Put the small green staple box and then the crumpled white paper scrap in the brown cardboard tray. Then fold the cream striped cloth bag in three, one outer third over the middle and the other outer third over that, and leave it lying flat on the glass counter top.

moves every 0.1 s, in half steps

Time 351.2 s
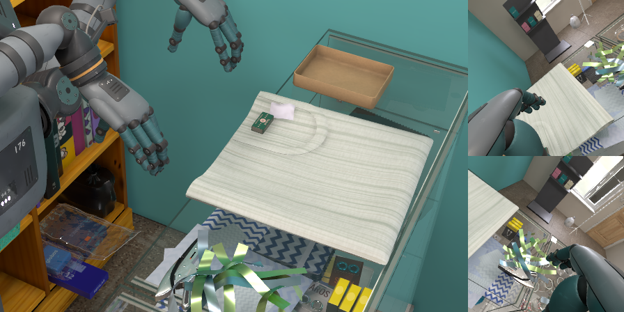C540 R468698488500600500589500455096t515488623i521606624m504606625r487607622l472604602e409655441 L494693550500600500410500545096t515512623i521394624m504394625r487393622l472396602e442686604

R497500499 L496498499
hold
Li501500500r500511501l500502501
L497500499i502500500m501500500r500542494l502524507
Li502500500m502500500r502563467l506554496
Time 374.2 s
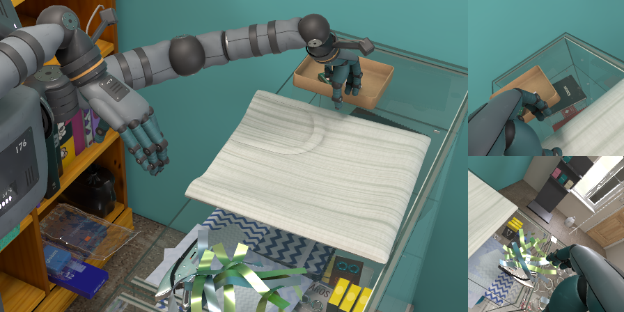C540 R468698488500600500589500455096t515488623i521606624m504606625r487607622l472604602e409655441 L570740590513598488448497415050t515485625i524421626m506421625r490460566l478461559e484709576

hold
L495502497500498500500
L492514494500486500500
L491528490500474500500e507506483
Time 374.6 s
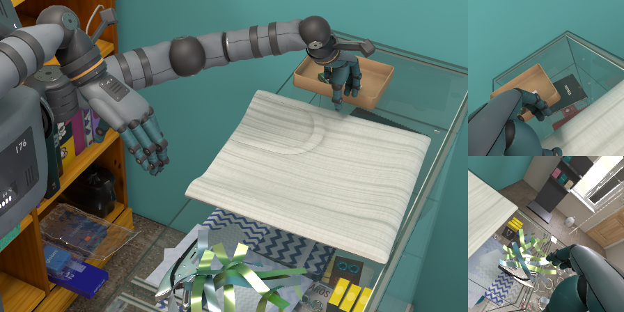C540 R468698488500600500589500455096t515488623i521606624m504606625r487607622l472604602e409655441 L570742589513598489452496412050t515485625i524421626m506421625r490460566l478461559e485710575

L492538490500480500500e506508487
L494540494500492500500
L493542498
L494538500
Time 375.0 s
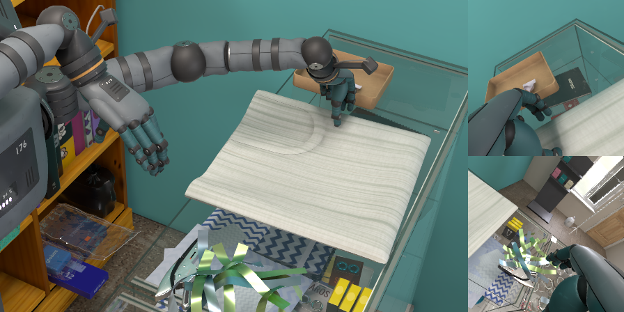C540 R468698488500600500589500455096t515488623i521606624m504606625r487607622l472604602e409656441 L569751588514598490461497408050t515485625i524421626m506421625r490460566l478461559e485713575

L496520499
L495504497
hold
hold
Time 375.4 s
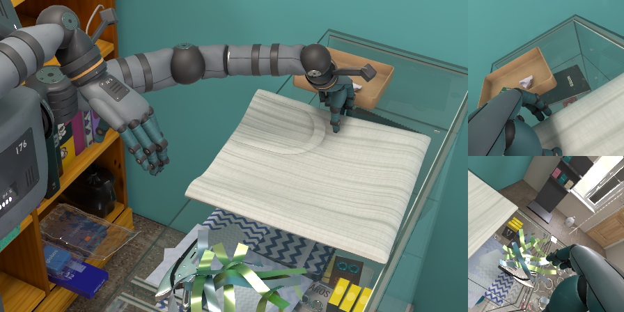C540 R468698488500600500589500455096t515488623i521606624m504606625r487607622l472604602e409656441 L569754588514598490460496408050t515485625i524421626m506421625r490460566l478461559e484714575

hold
hold
L496498501
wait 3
Lt500494500i500506500m500505500
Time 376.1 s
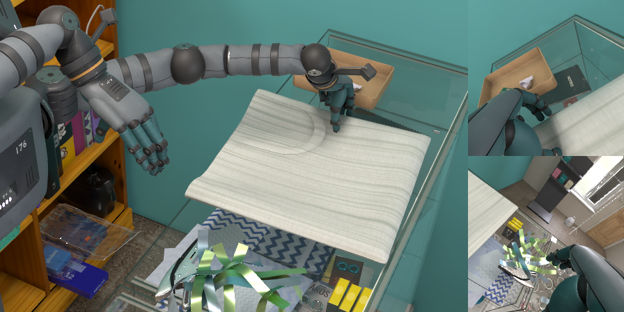C540 R468698488500600500589500455096t515488623i521606624m504606625r487607622l472604602e409656441 L569754588514598490460496408050t515486625i524421626m506421625r490460566l478461559e485714575

hold
Lt500494500i500506500m500505500
Lt500495500i500507500m500505500
Lt500496500i500507500m500505500
